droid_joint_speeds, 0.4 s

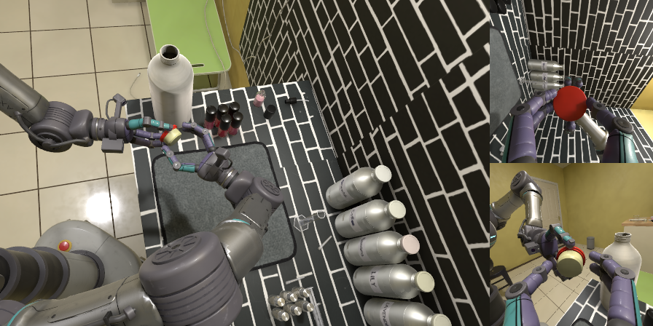R joints 125 37 1 83 57 -90 -48, 367 -185 1051, 9 100 0, 100 -9 0, 41, tips 0 -27 96, 8 25 97, -8 25 97. L joints 119 -9 44 102 153 -54 -20, 367 -164 1049, 54 -84 0, 0 0 100, 31, tips 0 21 96, 8 -21 97, -8 -20 96. Torso joints 330. Camera 192 -315 1545, 38 3 -92, 51 -84 19

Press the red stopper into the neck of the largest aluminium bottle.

[-0.01, 0.03, -0.01, -0.05, -0.02, -0.04, 0.02, 0.48, 0.000, -0.008, 0.002, 0.000, 0.009, 0.000, 0.000, 0.007, 0.000, 0.01, 0.01, 0.00, 0.01, 0.00, 0.00, 0.00, 0.81, 0.000, 0.000, 0.000, 0.000, 0.000, 0.000, 0.000, 0.000, 0.000, 0.000]
